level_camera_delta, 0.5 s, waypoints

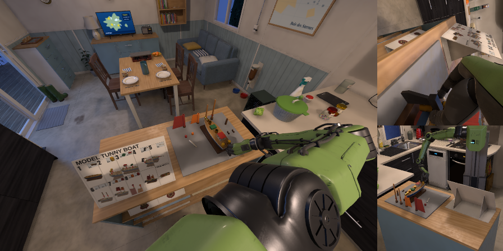R 258 680 406, -30 76 58, -89 0 -45, 13, tips 15 27 124, 15 67 125, 7 44 67, -10 41 62. Base. Head -37 49. Camera 793, 0 75 66, 100 0 0

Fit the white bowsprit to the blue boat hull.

R504492494500490501501t500500500i500499500m500500507r500500504 B500500500 E500500
